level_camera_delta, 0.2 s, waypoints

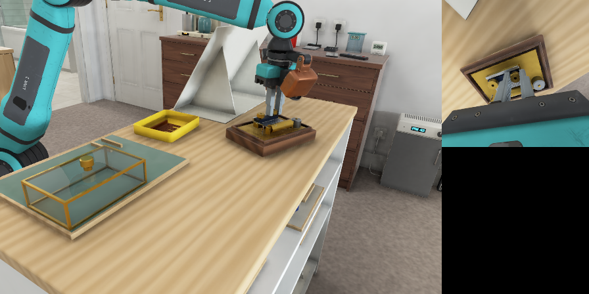R 154 263 806, 0 100 0, 87 0 49, 18. Camera 334, 2 42 91, 100 -5 0

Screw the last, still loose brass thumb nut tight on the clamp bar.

R500499500500573500494
